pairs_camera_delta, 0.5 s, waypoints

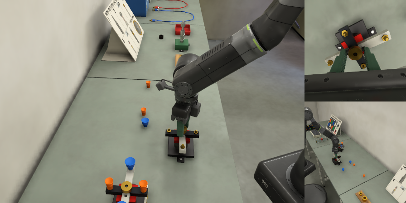R 101 90 832, 0 79 61, 44 -55 71, 38. Base. Camera 1522, 0 -79 -61

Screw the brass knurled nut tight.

position x=+0 y=+0 z=-1 rotation rx=+0.0 ry=+0.3 rz=+0.2 grip=-38 | base forward=+0 left=+0 turn_left=+0.0
